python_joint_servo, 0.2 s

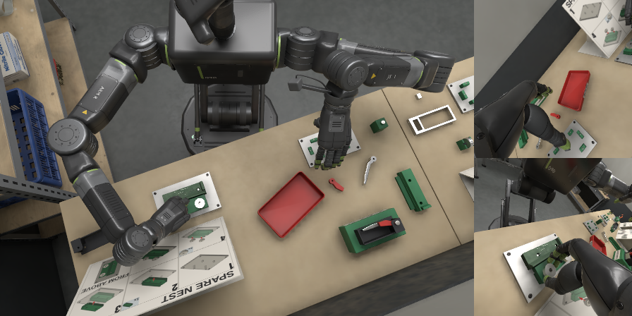R joints 108 29 -95 68 134 -99 -99, 511 -137 56, -1 0 -100, -77 63 1, 24, tips 15 27 125, 24 66 125, 6 65 125, -10 43 56, -22 42 51. L joints 130 72 -69 137 99 -102 67, 340 254 204, 0 0 -100, -100 -2 0, 96, tips 15 12 123, 21 -106 124, 4 -106 125, -13 -107 122, -28 -104 102. Torso joints 179. Base. Camera 574 45 1009, -23 0 -97, -1 100 0
right.servo_j([1.885, 0.509, -1.660, 1.184, 2.337, -1.722, -1.722])
right.gripper.move(0.024)
right.move_thumb(0.015, 0.027, 0.125)
right.move_index(0.024, 0.066, 0.125)
right.move_middle(0.006, 0.065, 0.125)
right.move_ring(-0.010, 0.043, 0.056)
right.move_little(-0.022, 0.042, 0.051)
left.servo_j([2.266, 1.251, -1.207, 2.392, 1.722, -1.777, 1.162])
left.gripper.move(0.096)
left.move_thumb(0.015, 0.012, 0.123)
left.move_index(0.021, -0.106, 0.124)
left.move_middle(0.004, -0.106, 0.125)
left.move_ring(-0.013, -0.107, 0.122)
left.move_little(-0.028, -0.104, 0.102)
torso.move(0.179)
base.move(0.000, 0.000, 0.000)

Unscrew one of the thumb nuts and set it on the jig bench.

right.servo_j([1.886, 0.507, -1.660, 1.182, 2.338, -1.725, -1.721])
right.gripper.move(0.026)
right.move_thumb(0.015, 0.026, 0.125)
right.move_index(0.024, 0.068, 0.126)
right.move_middle(0.006, 0.067, 0.125)
right.move_ring(-0.010, 0.042, 0.056)
right.move_little(-0.021, 0.041, 0.051)
left.servo_j([2.264, 1.251, -1.208, 2.391, 1.721, -1.776, 1.162])
